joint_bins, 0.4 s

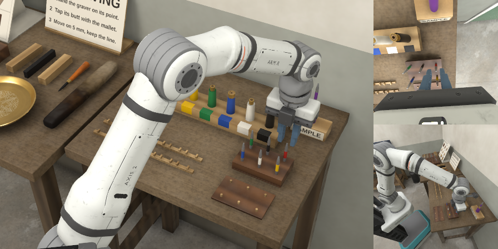R joints 57 30 90 0 60 -21, 367 -481 102, 0 0 -100, -59 -81 0, 20. Torso joints 380. Base. Camera -566 -135 1039, 73 -8 -68, -12 -99 -1

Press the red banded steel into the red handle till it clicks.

128 136 135 128 112 128 47 128 128 128 128
